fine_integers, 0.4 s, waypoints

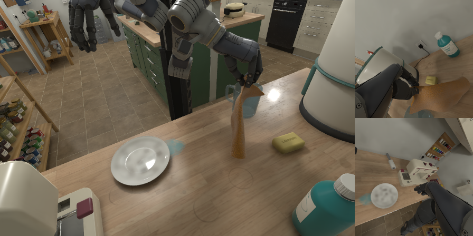R 518 62 366, 0 0 -100, 100 0 0, 96, tips 15 -12 123, 21 106 124, 4 106 125, -13 107 122, -28 104 102. L 463 437 236, -15 27 -95, -19 -95 -24, 0, tips 13 -38 125, 21 -52 126, 9 -54 128, -11 -43 119, -28 -49 109. Camera 917 421 487, -70 -31 -65, -33 94 -10
51773,6206,36551,22217,22210,-55,9600,1492,-1201,12307,2112,10564,12425,394,10632,12533,-1256,10667,12163,-2815,10435,10223,46304,43652,23584,-28573,2498,2563,26,1319,-3788,12544,2141,-5205,12592,864,-5424,12753,-1102,-4264,11939,-2807,-4932,10936

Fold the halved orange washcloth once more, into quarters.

51778,6224,36545,22215,22210,-24,9600,1492,-1200,12307,2113,10562,12425,393,10631,12533,-1256,10666,12164,-2815,10434,10224,45314,38739,20300,-26985,2280,1674,0,2075,-8256,10027,1865,-2927,11422,467,-3747,11928,-1097,-4243,11929,-2796,-4955,10935
